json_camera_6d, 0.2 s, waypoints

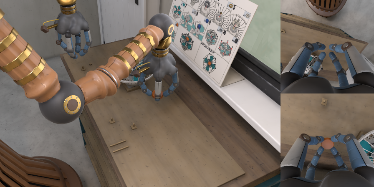R 69 -5 1087, 0 76 65, 7 -65 75, 41, tips 0 -29 179, 31 0 179, -1 31 178, -30 -1 179. L -268 -174 1161, 0 76 66, -100 -4 5, 24, tips 0 22 179, 22 0 179, -1 -22 179, -22 0 179. Base. Camera 819, 0 -76 -65
{"right": {"position": [0.069, -0.005, 1.087], "rotation": [-0.998, -0.043, 0.056, 0.070, -0.653, 0.754], "gripper": 0.041, "thumb": [0.000, -0.029, 0.179], "index": [0.031, 0.000, 0.179], "middle": [-0.001, 0.031, 0.178], "ring": [-0.030, -0.001, 0.179]}, "left": {"position": [-0.268, -0.174, 1.161], "rotation": [-0.066, 0.654, -0.754, -0.998, -0.044, 0.049], "gripper": 0.024, "thumb": [0.000, 0.022, 0.179], "index": [0.022, 0.000, 0.179], "middle": [-0.001, -0.022, 0.179], "ring": [-0.022, 0.000, 0.179]}, "base": [0.000, 0.000, 0.000]}

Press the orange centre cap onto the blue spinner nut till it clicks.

{"right": {"position": [0.042, -0.062, 1.098], "rotation": [-0.998, -0.038, 0.049, 0.061, -0.653, 0.755], "gripper": 0.026, "thumb": [0.000, -0.025, 0.178], "index": [0.026, 0.000, 0.177], "middle": [-0.002, 0.025, 0.176], "ring": [-0.023, 0.000, 0.177]}, "left": {"position": [-0.268, -0.174, 1.161], "rotation": [-0.066, 0.653, -0.754, -0.998, -0.044, 0.050], "gripper": 0.024, "thumb": [0.000, 0.022, 0.179], "index": [0.022, 0.000, 0.179], "middle": [-0.001, -0.022, 0.179], "ring": [-0.022, 0.000, 0.179]}, "base": [0.000, 0.000, 0.000]}
